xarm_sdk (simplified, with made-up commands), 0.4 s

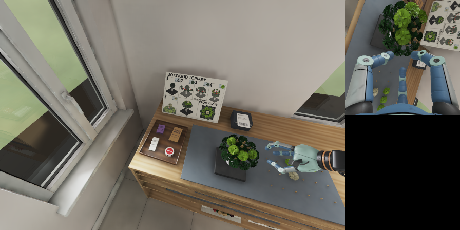R 409 -103 1027, 38 53 -76, 92 -13 36, 43, tips 0 -30 146, 25 15 147, -25 15 146. Base. Head 15 48. Camera 44 230 1570, 65 17 -74, 26 -97 0
arm.set_servo_cartesian([408.7, -102.6, 1027.2, 154.6, -32.6, 96.1])
arm.set_gripper_position(257)
arm.move_thumb(0.0, -29.8, 146.2)
arm.move_index(25.4, 14.7, 146.5)
arm.move_middle(-25.3, 15.0, 146.4)
base.move(0.0, 0.0, 0.0)
head.move(14.9, 48.1)

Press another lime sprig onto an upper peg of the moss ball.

arm.set_servo_cartesian([444.2, -174.0, 1010.6, 159.5, -22.7, 106.7])
arm.set_gripper_position(258)
arm.move_thumb(0.0, -29.0, 146.1)
arm.move_index(25.3, 14.4, 146.5)
arm.move_middle(-25.4, 14.7, 146.3)
